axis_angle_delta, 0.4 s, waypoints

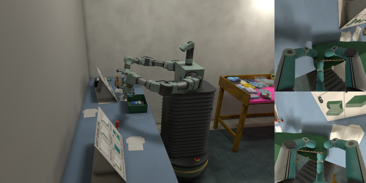R 588 -175 180, 19 45 -87, -50 -72 -48, 22, tips 0 -20 131, 16 10 130, -16 9 130. L 600 134 180, 16 -46 -87, 44 -76 48, 21, tips 0 19 130, 16 -9 129, -15 -9 129. Base. Camera 710 1680 896, -12 -91 -40, -99 13 0

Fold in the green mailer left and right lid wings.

right position: -0.2 0.3 -0.5; rotation: 0.43 -0.38 0.82 0.1; gripper: 0.3; thumb: 0.0 0.8 -0.1; index: -0.8 -0.5 -0.1; middle: 0.8 -0.5 -0.1
left position: -0.3 -0.2 -0.4; rotation: -0.56 -0.48 0.67 0.2; gripper: 0.0; thumb: 0.0 -1.2 -0.4; index: -1.4 0.8 -0.6; middle: 1.4 0.8 -0.6
base: 0.0 0.0 0.0
